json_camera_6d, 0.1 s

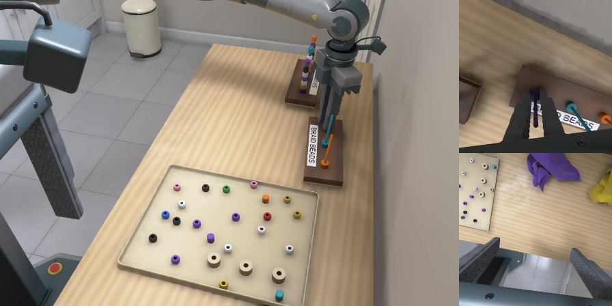R -162 95 319, 0 74 68, -18 66 -72, 128. L 238 -78 989, -1 74 67, 29 64 -71, 16. Base. Camera 655, 0 -74 -68
{"right": {"position": [-0.162, 0.095, 0.319], "rotation": [0.983, 0.127, -0.134, -0.184, 0.664, -0.725], "gripper": 0.128}, "left": {"position": [0.238, -0.078, 0.989], "rotation": [0.956, -0.192, 0.224, 0.295, 0.641, -0.709], "gripper": 0.016}, "base": [0.000, 0.000, 0.000]}

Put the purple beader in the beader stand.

{"right": {"position": [-0.162, 0.095, 0.319], "rotation": [0.983, 0.128, -0.133, -0.184, 0.664, -0.725], "gripper": 0.128}, "left": {"position": [0.238, -0.067, 0.999], "rotation": [0.956, -0.193, 0.222, 0.294, 0.641, -0.709], "gripper": 0.000}, "base": [0.000, 0.000, 0.000]}
